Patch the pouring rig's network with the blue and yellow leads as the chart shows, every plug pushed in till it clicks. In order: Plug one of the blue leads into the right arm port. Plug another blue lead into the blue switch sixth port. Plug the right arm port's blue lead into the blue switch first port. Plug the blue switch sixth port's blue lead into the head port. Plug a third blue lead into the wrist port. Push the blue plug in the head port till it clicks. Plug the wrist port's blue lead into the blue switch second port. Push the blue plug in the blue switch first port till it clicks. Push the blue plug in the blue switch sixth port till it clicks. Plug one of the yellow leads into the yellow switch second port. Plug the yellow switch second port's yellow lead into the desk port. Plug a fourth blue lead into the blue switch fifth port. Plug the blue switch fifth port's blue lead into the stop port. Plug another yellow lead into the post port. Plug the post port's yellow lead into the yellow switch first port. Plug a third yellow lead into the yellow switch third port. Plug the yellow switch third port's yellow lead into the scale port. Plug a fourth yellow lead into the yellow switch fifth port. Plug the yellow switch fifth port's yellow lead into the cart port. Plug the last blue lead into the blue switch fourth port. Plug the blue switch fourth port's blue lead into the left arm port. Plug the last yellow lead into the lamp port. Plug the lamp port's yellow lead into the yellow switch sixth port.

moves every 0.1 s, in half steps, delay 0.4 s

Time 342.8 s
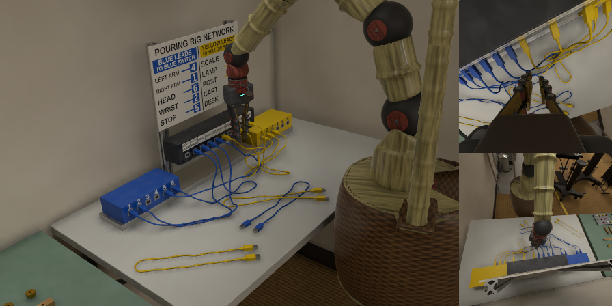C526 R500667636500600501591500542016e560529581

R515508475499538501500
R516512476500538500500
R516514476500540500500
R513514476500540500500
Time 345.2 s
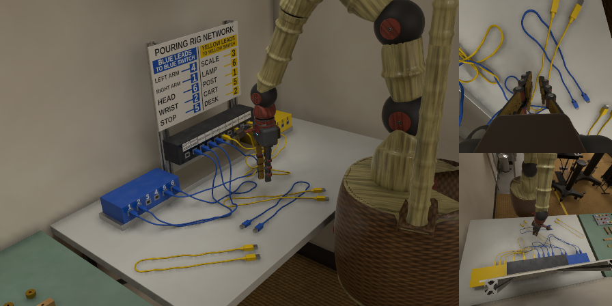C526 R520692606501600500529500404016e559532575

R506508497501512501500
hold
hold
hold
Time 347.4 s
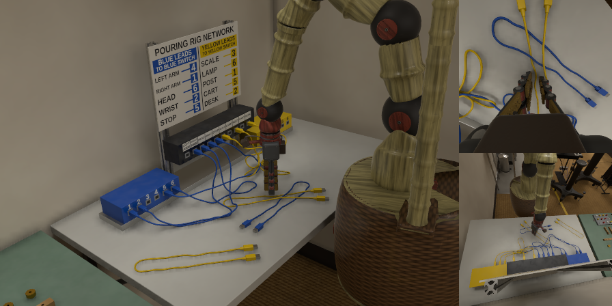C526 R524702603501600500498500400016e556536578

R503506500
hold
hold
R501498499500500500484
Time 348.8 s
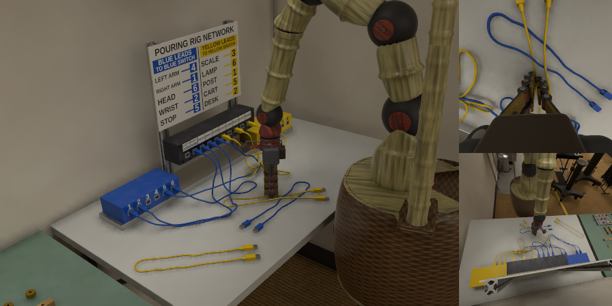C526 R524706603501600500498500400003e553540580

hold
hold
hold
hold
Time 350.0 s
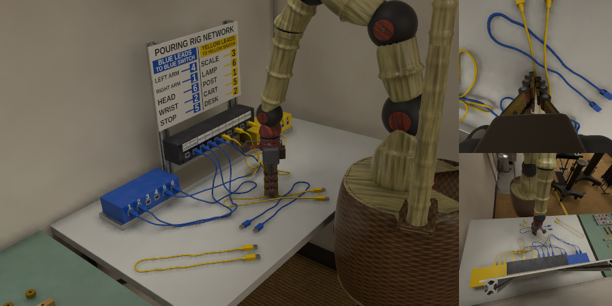C526 R523706603501600500498500400001e553539579

R499480501
R500484500
hold
R501494499
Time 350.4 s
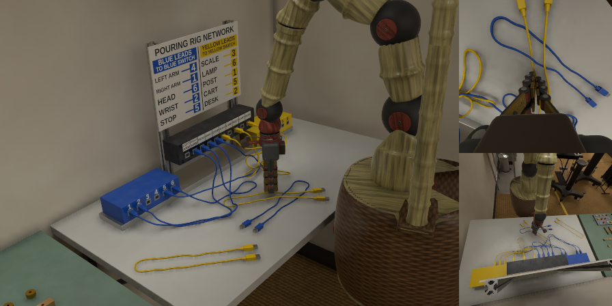C526 R523701603501600500498500400000e556536578

hold
hold
hold
hold
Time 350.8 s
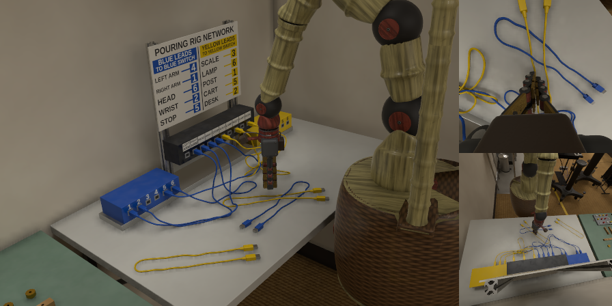C526 R523698603501600500498500400000e557534576

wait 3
R503500500500500500514
R503504500500500500512
R504508499
R504512499500500500515
R506514500
R506514500
R503512500
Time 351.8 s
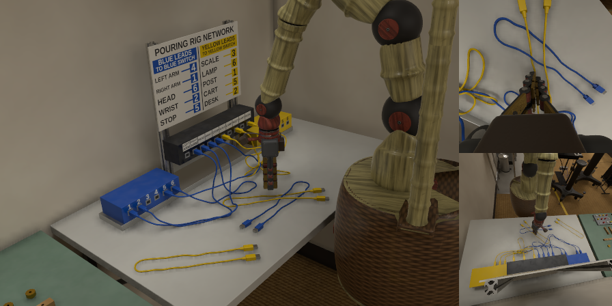C526 R523699603501600500498500400000e557535577

R501512499
R501512499
R501512499
R503510500
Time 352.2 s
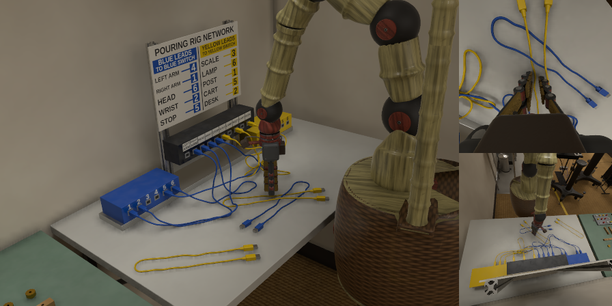C526 R524703603501600500498500400015e555537578

R503506500
R503502500
hold
hold
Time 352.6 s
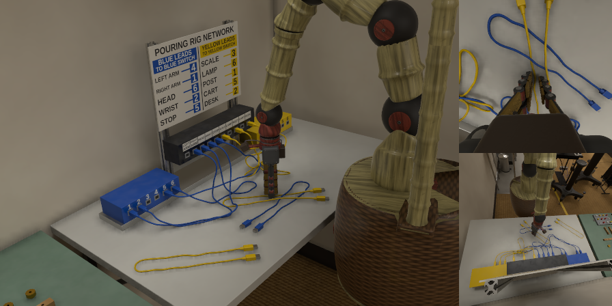C526 R523706603501600500498500400015e554539579

R501500499500500500493
R501500499500500500493
R501500499500500500493
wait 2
R501498499500500500489
hold
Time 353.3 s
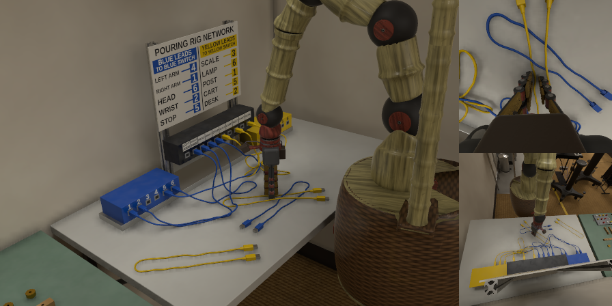C526 R524706603501600500498500400015e553540580

hold
hold
hold
hold
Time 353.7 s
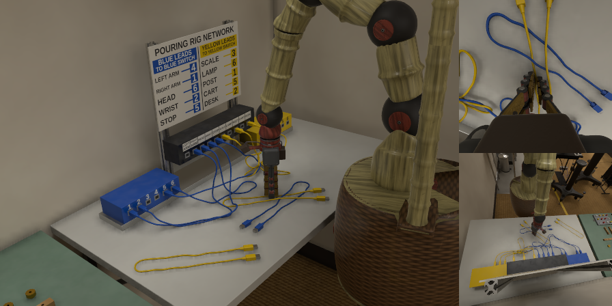C526 R524707603501600500498500400006e553540580

hold
hold
hold
hold
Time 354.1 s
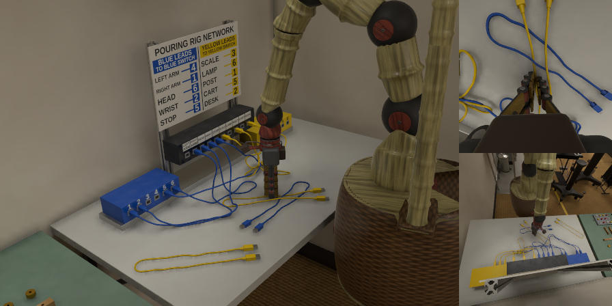C526 R524707603501600500498500400004e553540580

hold
hold
hold
hold
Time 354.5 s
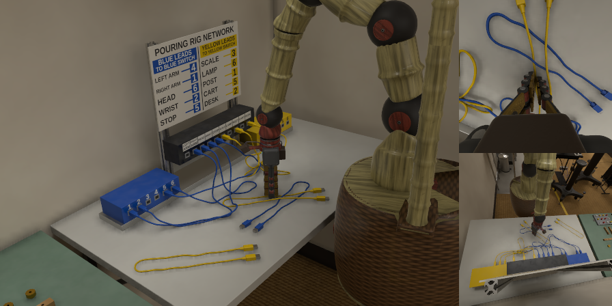C526 R524707603501600500498500400004e553540580

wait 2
R500490500
R499482499
R496472498
R496468498
R494466500
R494464500
R494464500
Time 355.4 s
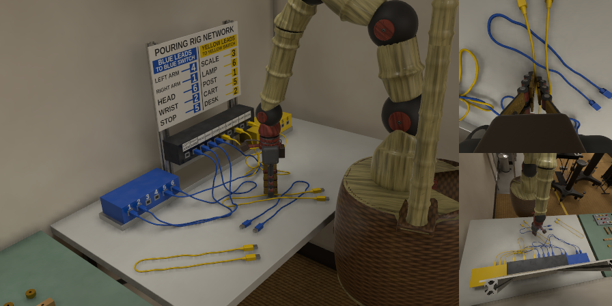C526 R523705603501600501498501400004e554539579

R496464501
R497466500
R497466500
R496466498
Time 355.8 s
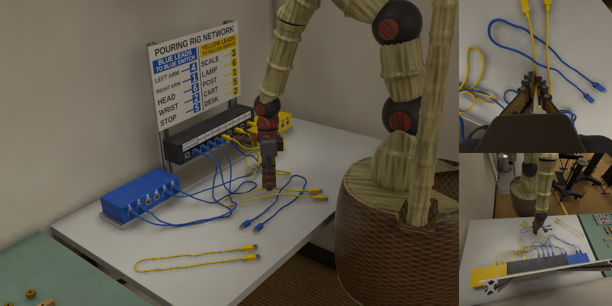C526 R522698603501600501498501400004e556535576

R496464498
R497466500
R497464500
R496464501
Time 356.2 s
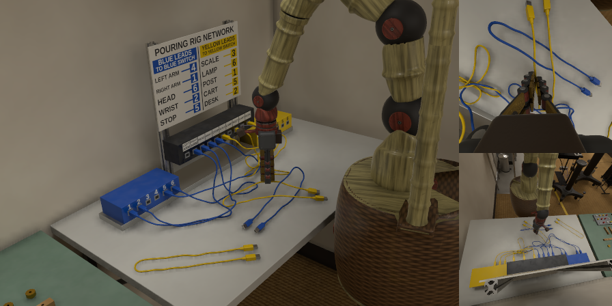C526 R521691603501600501498501400004e560531573

R497464500
R497466500
R499466499
R497472500
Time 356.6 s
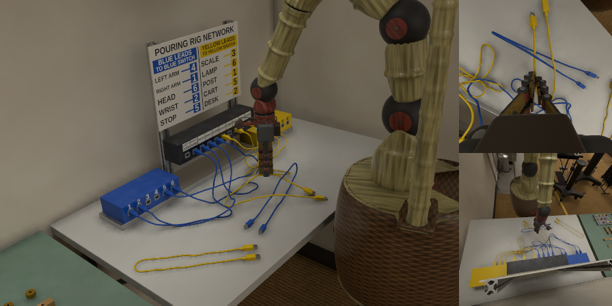C526 R520685603501600501498501400004e563527571

R500480500
R500488500
hold
hold
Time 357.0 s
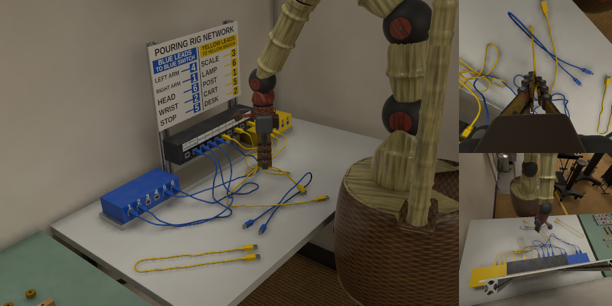C526 R519678603501600501498501400004e567524568

hold
hold
hold
hold
